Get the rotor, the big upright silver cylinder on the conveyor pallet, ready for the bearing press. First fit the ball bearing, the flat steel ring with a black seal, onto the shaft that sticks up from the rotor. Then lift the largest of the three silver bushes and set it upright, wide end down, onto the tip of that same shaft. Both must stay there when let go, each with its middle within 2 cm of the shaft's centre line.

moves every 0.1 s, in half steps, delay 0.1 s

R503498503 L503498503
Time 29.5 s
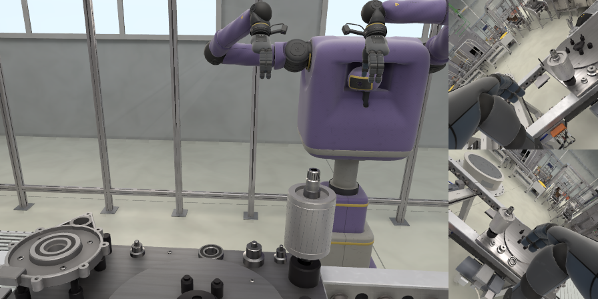C520 R533539549502600502493502400083t517489604i526592607m507592607e492532623 L609542528499600501503499600083t517511604i526408607m507408607e687497550

R503502503 L503502503e499512496
R503510503e500516498 L503510503e497536488
R502522501e500536492 L502524501e496556483
R502536501e500562482 L502536501e496568483
R503548503e501578477 L502546501e495576481
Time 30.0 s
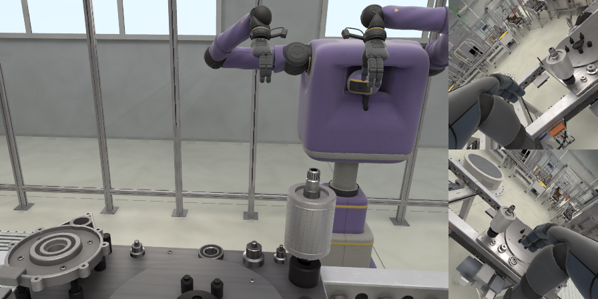C520 R534544549502600502493502400083t517489604i526592607m507592607e492536622 L609546528499600501503499600083t517511604i526408607m507408607e686504548

R501548504e503580477 L502550501e496574483
R501540504e501560487 L502542501e495564487
R503536503e501546494 L503536503e495558489
R503534503e501542494 L505532503e496552491
R503536503e500544492 L503536503e496554491
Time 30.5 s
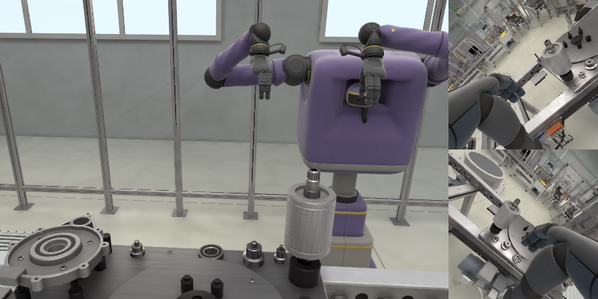C520 R534556549502600502493502400083t517489604i526592607m507592607e493554617 L609559528499600501503499600083t517511604i526408607m507408607e685523544

R503540503e500552492 L502542501e493562489
R502542501e500550492 L502542501e493562489
R500542502e500550492 L503540503e493562489
R501540504e500552492 L503542503e493566487
R503540503e502552489 L503542503e491566488
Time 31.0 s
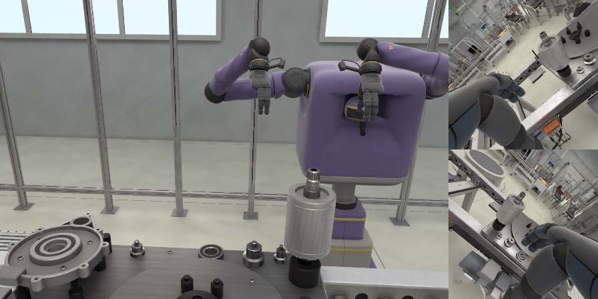C520 R533568548502600502493502400083t517489604i526592607m507592607e493568615 L609570528499600501503499600083t517511604i526408607m507408607e684539541

R503538503e500548490 L503538503e491562488
R503534503e500542492 L503534503e489562488
R503526505e497532497 L503526503e487558491
R503514505e498518499 L503516503e488546493
L503504505e489528497
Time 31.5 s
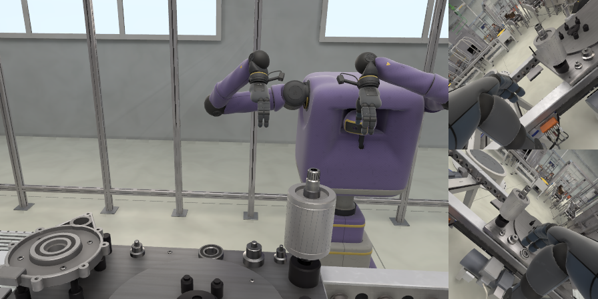C520 R534578549502600502493502400083t517489604i526592607m507592607e493581613 L609580528499600501503499600083t517511604i526408607m507408607e681556538

hold
hold
hold
L502500500
R497502497500502500500
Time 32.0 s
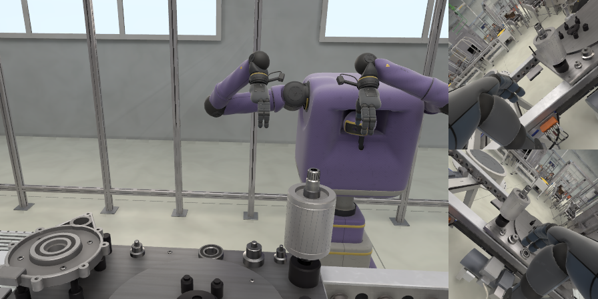C520 R534578549502600502493502400083t517489604i526592607m507592607e493582612 L609580528499600501503499600083t517511604i526408607m507408607e680559537

R487512479498510499500
R478520460498518499500
R475526448498522499500
R472526445495524497500e497476505
R467528442493528498500e502506483
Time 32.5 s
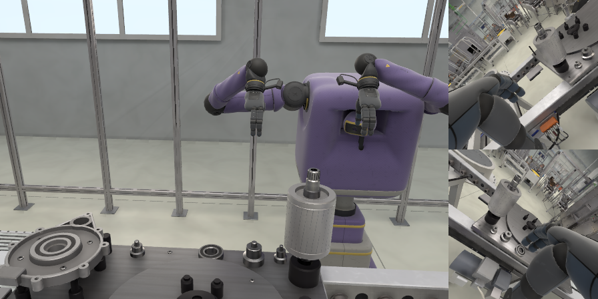C520 R528584539504600501479501402083t517489604i526592607m507592607e492580613 L609581528499600501503499600083t517511604i526408607m507408607e680559537

R464532437493532498500e507528461
R466534434493534498500e511542452
R468534436493534498500
R468530436493534498500
R470530437495534497500
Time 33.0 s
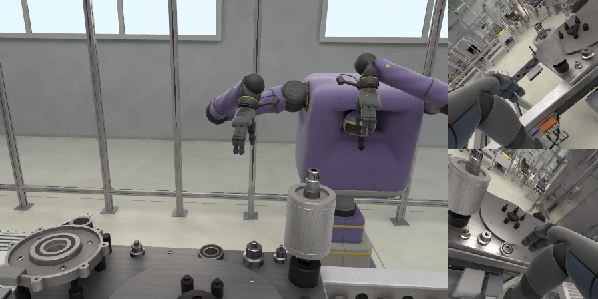C520 R519593521506600494450497413083t517489604i526592607m507592607e495587604 L609581528499600501503499600083t517511604i526408607m507408607e680560537

R470530437495534495500
R469532440493534496500
R469532440493534498500
R469530440493534498500
R469532440493534498500
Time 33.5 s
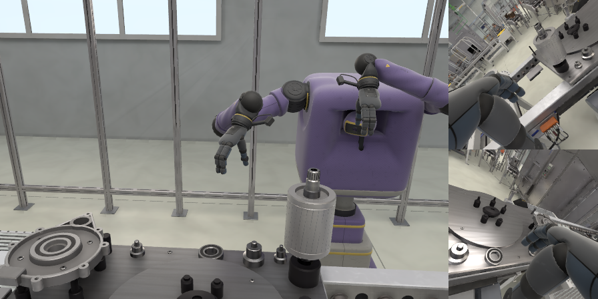C520 R509602502507599487425496434083t517489604i526592607m507592607e501596589 L609581528499600501503499600083t517511604i526408607m507408607e680560537

R469536440493534498500
R468540438495534497500
R468544438495534497500
R471552439493534498500
R471562441493534498500
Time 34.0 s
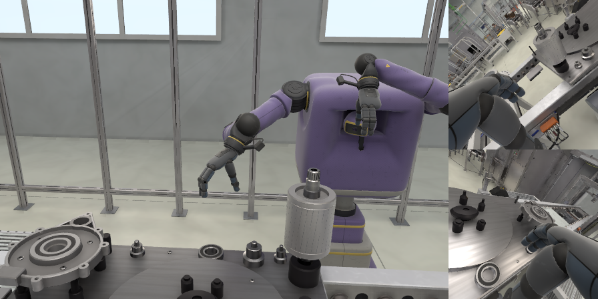C520 R500614484505598480408497462083t517489604i526592607m507592607e512600575 L609581528499600501503499600083t517511604i526408607m507408607e680559537

R476566450493528498500
R483566463496520499500
R489560480498512499500
R496548491
R501530498498500500500
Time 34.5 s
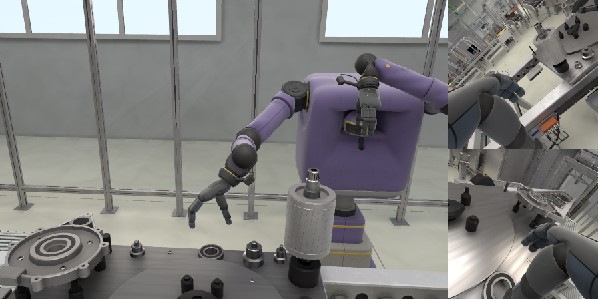C520 R494632473502597477402498481083t517489604i526592607m507592607e523602564 L609581528499600501503499600083t517511604i526408607m507408607e680559537

hold
R503498503
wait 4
R503494505
R504492507
R503494505
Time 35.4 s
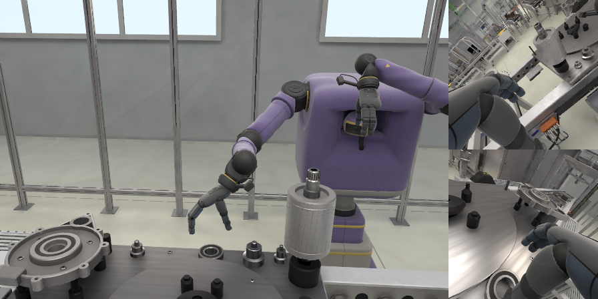C520 R494635473502597476402497480083t517489604i526592607m507592607e524604564 L609581528499600501503499600083t517511604i526408607m507408607e680559537

hold
hold
R501526506
R500556508
R499570506
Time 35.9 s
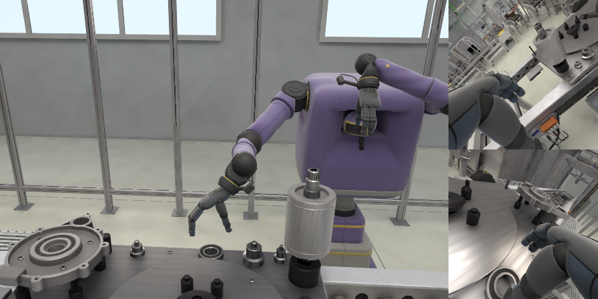C520 R494639473502597476402497480083t517489604i526592607m507592607e524605565 L609581528499600501503499600083t517511604i526408607m507408607e680559537

R501568504
R503556503
R503538503
R505518503
hold
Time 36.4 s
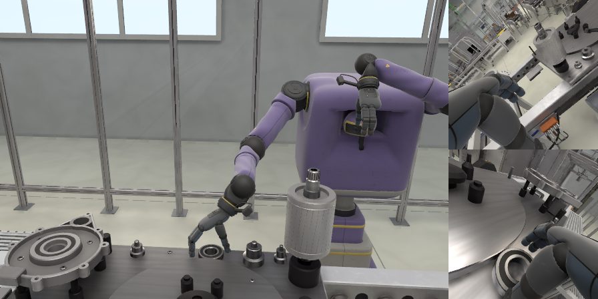C520 R494655474502597476402497480083t517489604i526592607m507592607e527610565 L609581528499600501503499600083t517511604i526408607m507408607e680559537

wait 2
Rt500511501i500488500m500488500
hold
Rt500513501i500489500m500489500
Rt500501500i500501500m500501500
Rt500509501i500495500m500498500
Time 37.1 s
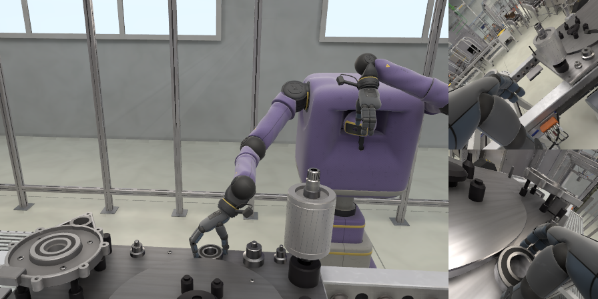C520 R494655474502597476402497480065t517500606i526581607m507581607e527611565 L609581528499600501503499600083t517511604i526408607m507408607e680559537

Rt500520501i500487500m500494500
Rt501531499i500480498m500489500
hold
Rt501529498i500479498m500489500
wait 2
R503474503
R505448503
R512422499498492500500
R522408497498486500500
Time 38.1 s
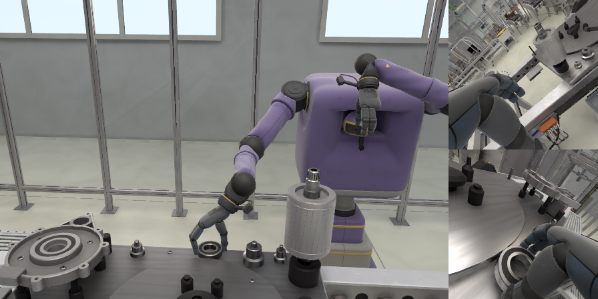C520 R494650474502597476402497480064t517501606i526581607m507581607e526610566 L609581528499600501503499600083t517511604i526408607m507408607e680560537

R531400492500480500500e483470496
R542398488500476500500e489466488
R546400487500474500500e496466484
R548402486500472500500
R546402487500470500500
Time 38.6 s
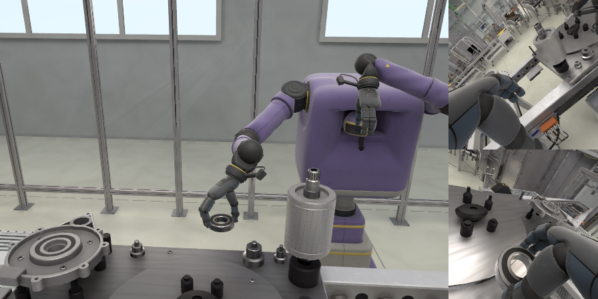C520 R503625471507597477408497462064t517501606i526581607m507581607e522603565 L609581528499600501503499600083t517511604i526408607m507408607e680559537

R548402484500470500500
R548400484500470500500
R550400486500470500500
R550400486500470500500
R550402484500470500500
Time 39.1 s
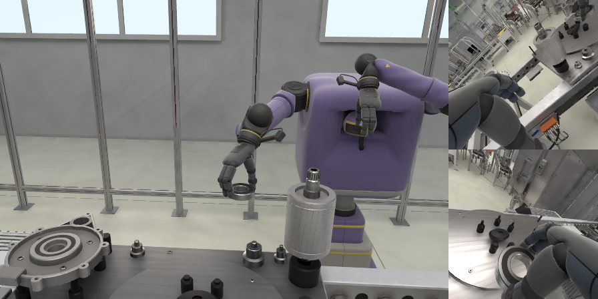C520 R516599466513597480422497437064t517501606i526581607m507581607e524592559 L609581528499600501503499600083t517511604i526408607m507408607e680559537

R555406482498470500500
R563412481498472500500
R571424479500474500500
R581436476500476500500
R588456473500482500500
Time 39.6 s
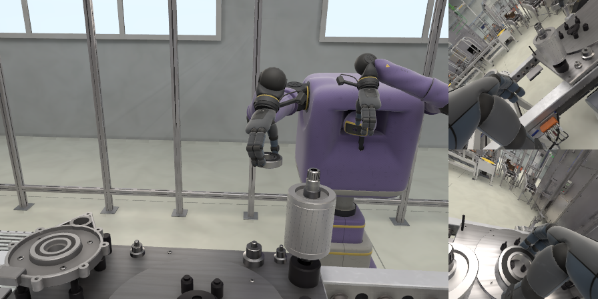C520 R531576461518597484442497418064t517501606i526581607m507581607e533576550 L609581528499600501503499600083t517511604i526408607m507408607e680559537

R590478472498490500500
R581496476498496500500
R564508483
R539514491
R520518497
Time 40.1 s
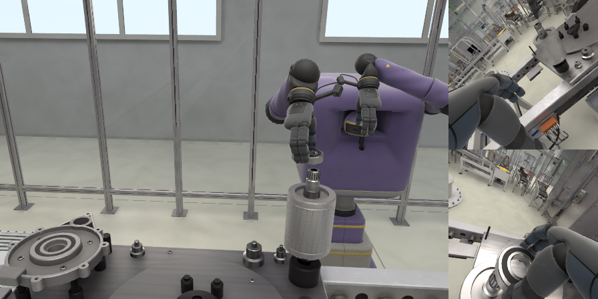C520 R552572453519597486450497413064t517501606i526581607m507581607e547570545 L609581528499600501503499600083t517511604i526408607m507408607e680559537

R509512502
hold
hold
hold
hold
R503498505t503529498e497496503
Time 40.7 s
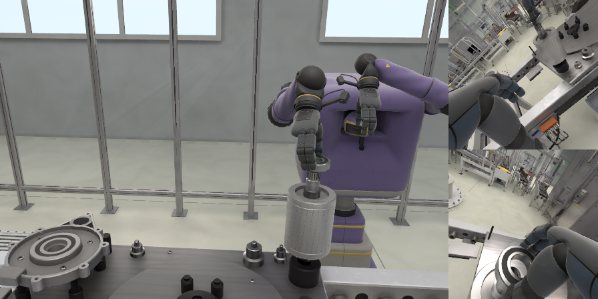C520 R555576452519597486450497413064t517501606i526581607m507581607e548572544 L609581528499600501503499600083t517511604i526408607m507408607e680559537

R504504507
R502506508
R504508507
R503506505
R503506503
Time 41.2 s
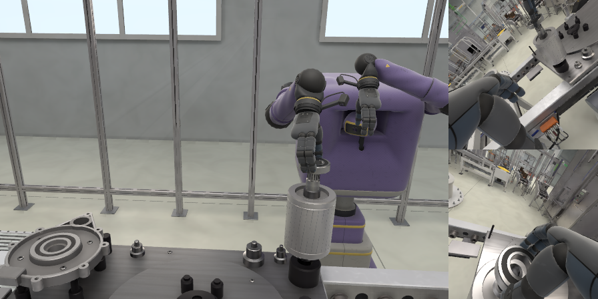C520 R555578453519597486450497413064t518501606i526581607m507581607e546574545 L609581528499600501503499600083t517511604i526408607m507408607e680559537

R503504503
R503502505
hold
hold
R501496504t501529498
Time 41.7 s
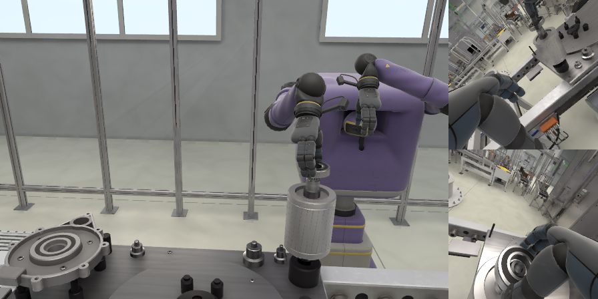C520 R555580453519597485450497413064t518501606i526581607m507581607e546575545 L609581528499600501503499600083t517511604i526408607m507408607e680559537

hold
R503496503
hold
hold
R505496505
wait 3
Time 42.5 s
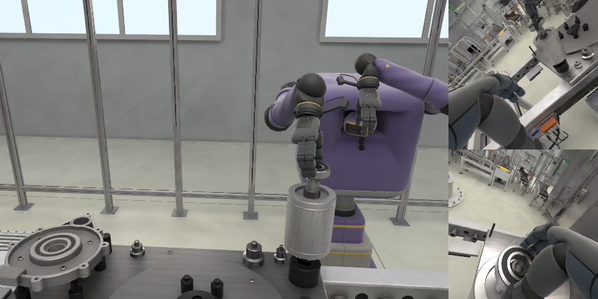C520 R556580453519597486450497413064t517501606i526581607m507581607e546576545 L609581528499600501503499600083t517511604i526408607m507408607e680559537

R501504504
R501516504
R500526502
R502528501
R503528503
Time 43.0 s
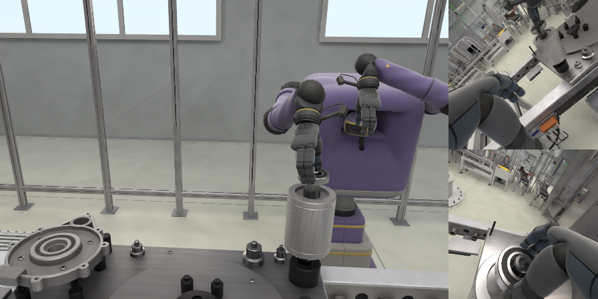C520 R555585453519597486450497413064t517501606i526581607m507581607e545579545 L609581528499600501503499600083t517511604i526408607m507408607e680559537

R501526506
R501522506
R503516503
R503508503t500528498
R503502503
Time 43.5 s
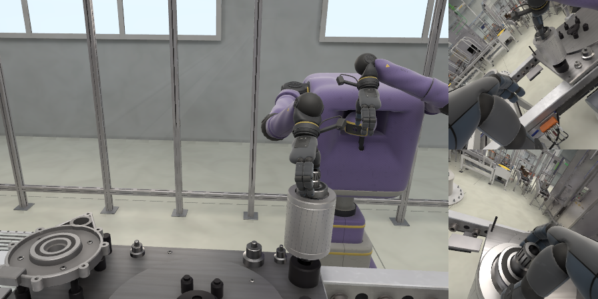C520 R555593453519597486450497413064t517501606i526581607m507581607e544584546 L609581528499600501503499600083t517511604i526408607m507408607e680559537

R503500503
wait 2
Rt500514500i500489500m500494500
R503494503t500500501i500501500m500501500
R503476503t500498500i500502500m500502500
R499456504t500496500i500504500m500504500
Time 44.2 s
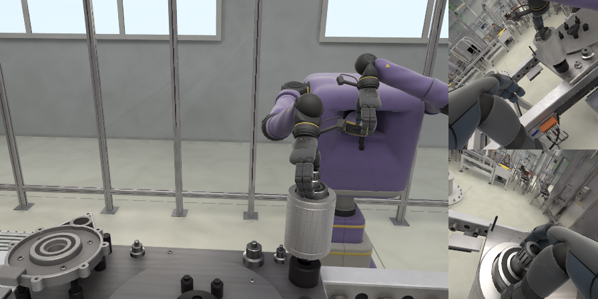C520 R555593453520597486450498413066t517500606i526581607m507581607e544584546 L609581528499600501503499600083t517511604i526408607m507408607e680560537

R484442512t500491498i500510500m500510500
R466446523t500491498
R441464535
R421488546498500500500
R413508548
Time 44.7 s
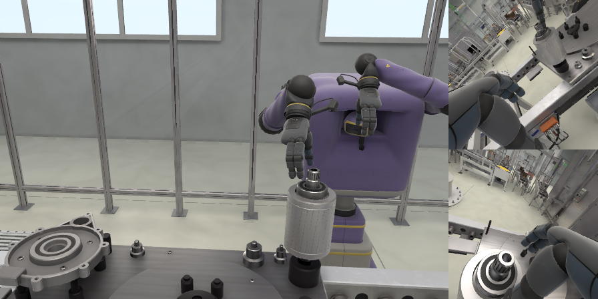C520 R548581457519597485450497413083t517490605i526591607m507591607e539579548 L609581528499600501503499600083t517511604i526408607m507408607e680559537

R416524545
R433548537e446536540
R449570529499500502500
R467584518
R480590513
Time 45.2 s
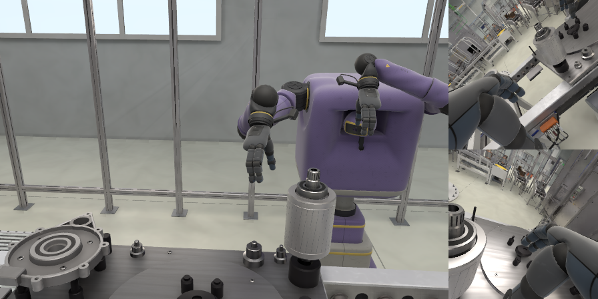C520 R527592467519597484450495413083t517489604i526592607m507592607e523590559 L609581528499600501503499600083t517511604i526408607m507408607e680560537

R492594508498500500500
R497594505
R501588504
R503578503
R505564503
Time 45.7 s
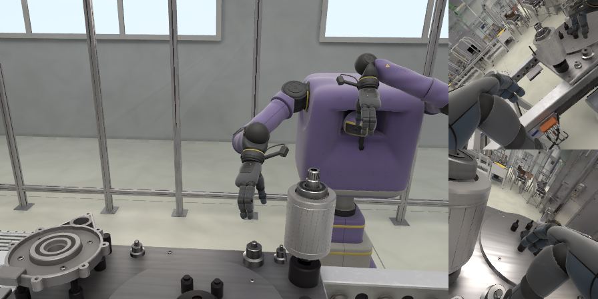C520 R524618469518597483450494414083t517489604i526592607m507592607e520604567 L609581528499600501503499600083t517511604i526408607m507408607e680560537

R505548503
R503524503
hold
hold
hold
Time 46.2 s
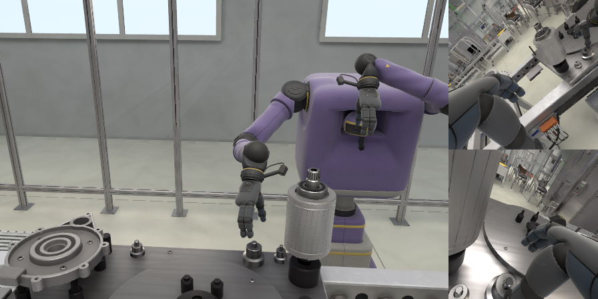C520 R524629469518597483450494413083t517489604i526592607m507592607e521609569 L609581528499600501503499600083t517511604i526408607m507408607e680560537

hold
R500496502
R500494500
hold
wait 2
R503526503t500509502i500495500m500495500
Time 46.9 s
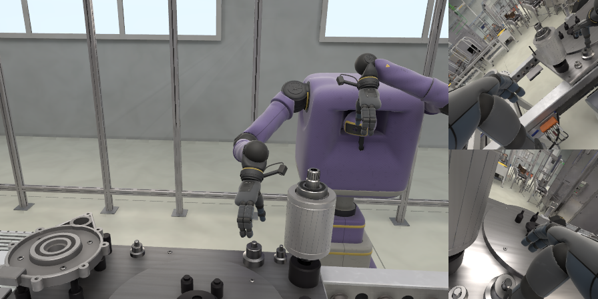C520 R524629469518597483450494414083t517489604i526592607m507592607e521609569 L609581528499600501503499600083t517511604i526408607m507408607e680560537

R501558506
R501572506t500507501
R501568504498500500500i500496500m500496500
R503554503i500496500m500496500
R503538503i500496500m500496500
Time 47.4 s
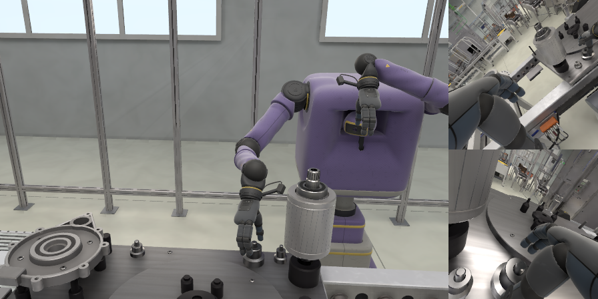C520 R524645469518597483450494413073t517498606i526586607m507586607e523614572 L609581528499600501503499600083t517511604i526408607m507408607e680560537

R503518503t500503500i500499500m500501500
Rt500509501i500495500m500498500
R502496501t500503501i500498500m500499500
Rt500498500
Rt500502500i500495500m500495500
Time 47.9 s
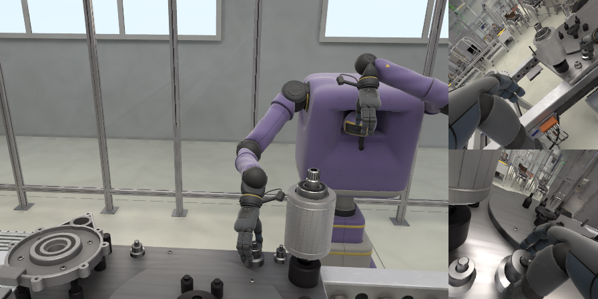C520 R524649469518597483450494414064t517503606i526582607m507582607e524616572 L609581528499600501503499600083t517511604i526408607m507408607e680560537

Rt500508499i500489500m500489500
Ri500489500m500489500
Rt500509500i500489500m500489500
Rt500510500i500488500m500488500
Rt500510500i500489500m500489500
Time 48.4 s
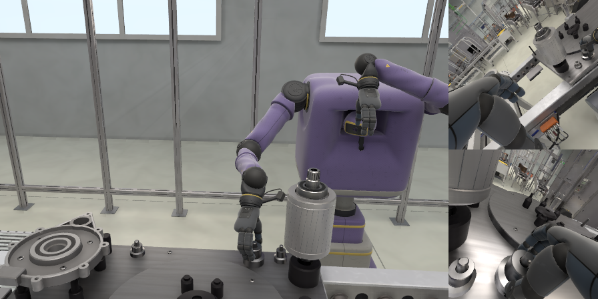C520 R524649469518597483450494414044t517511606i526569607m507569607e524616572 L609581528499600501503499600083t517511604i526408607m507408607e680560537

Rt500497500i500494500m500494500
Rt500503499i500496499m500498499
Rt501514498i500490497m500495498
Rt502526494i500484494m500492497
Rt502528493i500482493m500491497
Rt502530493i500480493m500488497
Rt502530492
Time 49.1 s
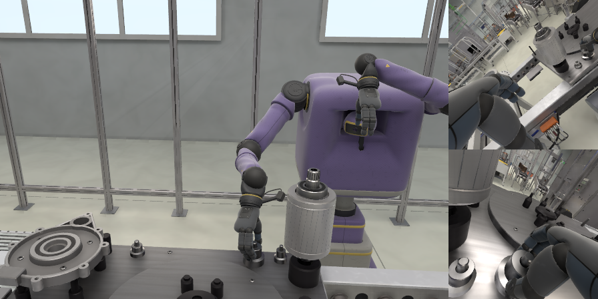C520 R524649469518597483450494414036t517512606i526564607m507564607e524616572 L609581528499600501503499600083t517511604i526408607m507408607e680560537

Ri500480493
Rt503529492
R503494503t502527493i500482494m500490497
R503486503t502526494
R500472502i500483494
R500454502t503523495e490480494
R501436504i500484495m500491498
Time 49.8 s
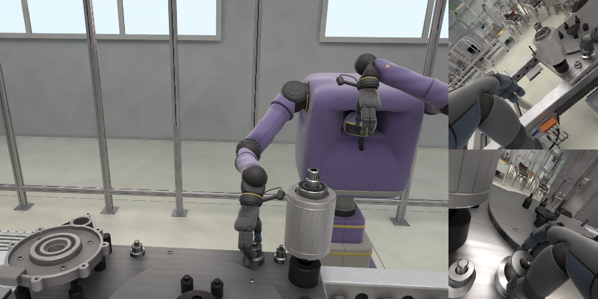C520 R524647469518597483450495413035t516513606i526563607m507563607e524616572 L609581528499600501503499600083t517511604i526408607m507408607e680560537

R501422504t503522496
R502414501
R502406501
R502398501
R504392501
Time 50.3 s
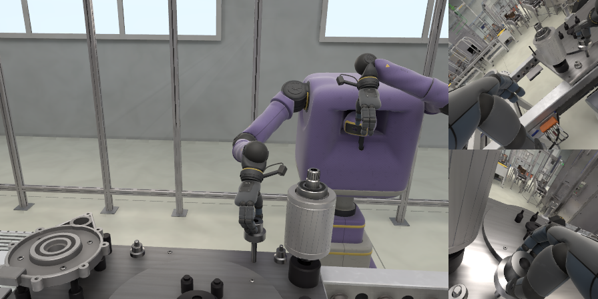C520 R524627469518597483450494414035t516512606i526563607m507563607e521609570 L609581528499600501503499600083t517511604i526408607m507408607e680559537

R506392501t503524495i500486495
R510392500
R514390499
R517390496t504525494i500484494
R519392495
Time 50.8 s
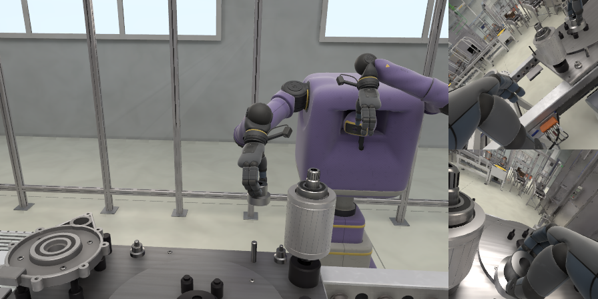C520 R526596468518597483450494414035t516512606i526563607m507563607e522594561 L609581528499600501503499600083t517511604i526408607m507408607e680559537

R525394492
R532396488
R549406480
R563420472
R573440468
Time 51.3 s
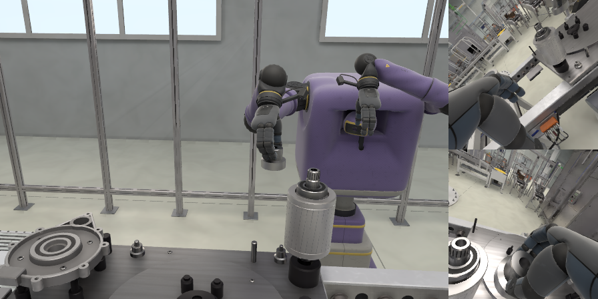C520 R535574463518597483450494413035t517512606i526563607m507563607e530580553 L609581528499600501503499600083t517511604i526408607m507408607e680559537

R572458466
R567476469
R560486475
R549490480
R538492487
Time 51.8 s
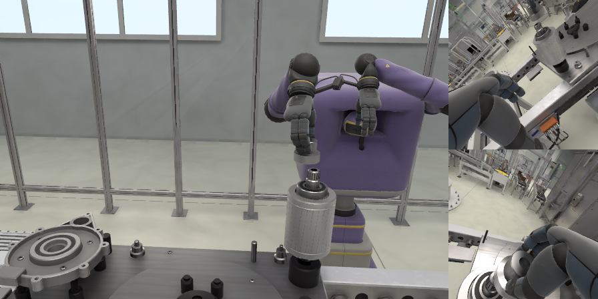C520 R552567454518597483450494413035t517512606i526563607m507563607e545568545 L609581528499600501503499600083t517511604i526408607m507408607e680559537

R521494495
hold
R501492506
hold
hold
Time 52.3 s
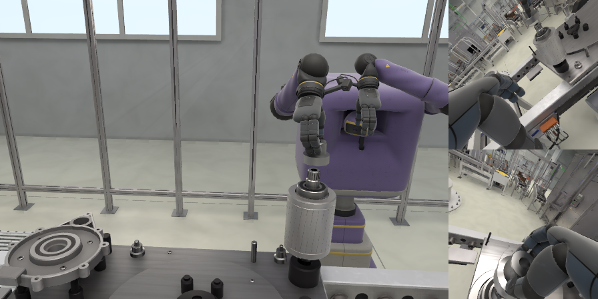C520 R555567452518597483450494414035t517512606i526563607m507563607e550566544 L609581528499600501503499600083t517511604i526408607m507408607e680559538

hold
R504494507
hold
hold
hold
R502502508
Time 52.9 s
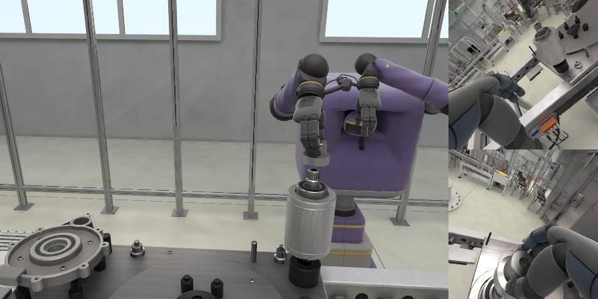C520 R556568452518597483450494414035t517512606i526563607m507563607e550567544 L609581528499600501503499600083t517511604i526408607m507408607e680559537

R500512508
R499516506
R501512506
R503508505e494504501
R503506505
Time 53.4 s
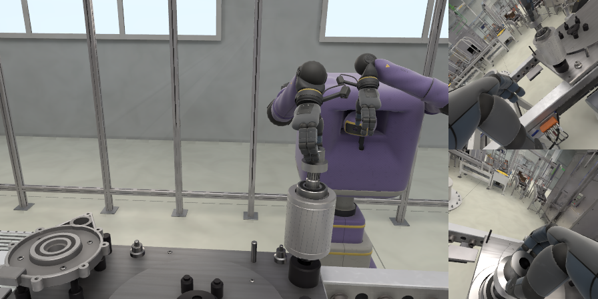C520 R555572452518597483450494414035t517512606i526563607m507563607e548571545 L609581528499600501503499600083t517511604i526408607m507408607e680559537

hold
R501500504
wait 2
R501502504t501512499i500492498m500495499
Rt499500500i500499500m500499500
R501498504t500498500i500502500m500502500
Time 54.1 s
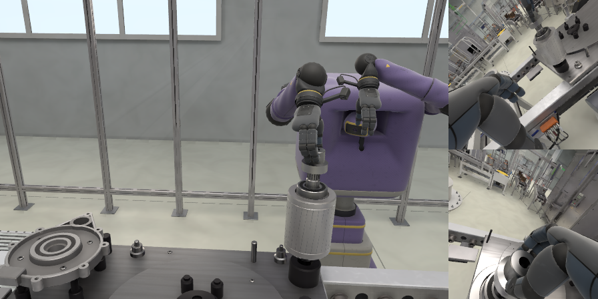C520 R555573452518597483450494413035t517512606i526563607m507563607e547571545 L609581528499600501503499600083t517511604i526408607m507408607e680560537

R501492504t500496500i500504500m500504500
R501472504t500491499i500511499m500511499
R502452508t500479498i500524498m500521499
R494448528t500485500i500520500m500520500
R482456552t500490500i500513500m500513500
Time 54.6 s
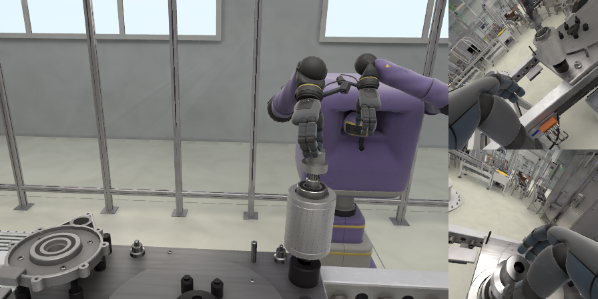C520 R555568452518597483450494414057t517502605i526575607m507575607e548567545 L609581528499600501503499600083t517511604i526408607m507408607e680560537

R468472573
R463484587
R464490589
R467490584t500501500
R472492573
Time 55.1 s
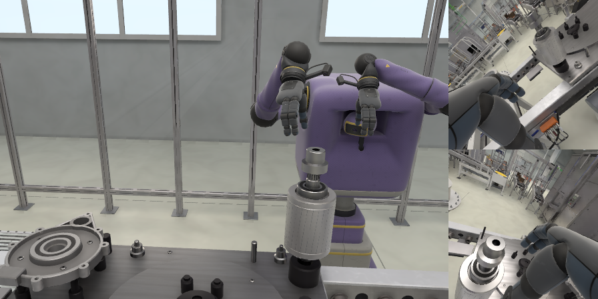C520 R547561471518597482450493414080t517492605i526588607m507588607e533575550 L609581528499600501503499600083t517511604i526408607m507408607e680560537

R479494559
R490496533
hold
hold
hold
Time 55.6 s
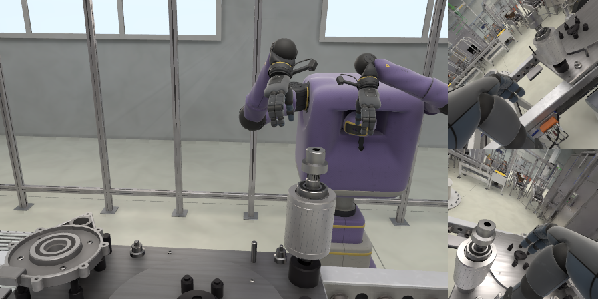C520 R541560483518597482450494414079t517493605i526588607m507588607e525579555 L609581528499600501503499600083t517511604i526408607m507408607e680560537

R503496503
hold
hold
R502496501
hold
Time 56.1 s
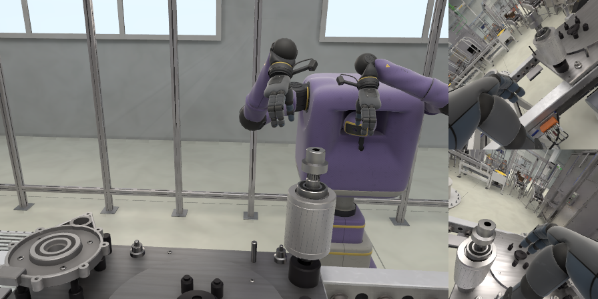C520 R542560483518597483450494414079t517493605i526588607m507588607e526578555 L609581528499600501503499600083t517511604i526408607m507408607e680560537

hold
hold
hold
hold
hold
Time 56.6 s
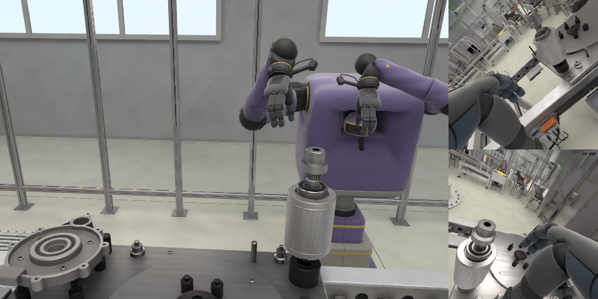C520 R542560483518597483450494414079t517493605i526588607m507588607e526578555 L609581528499600501503499600083t517511604i526408607m507408607e680560537

done
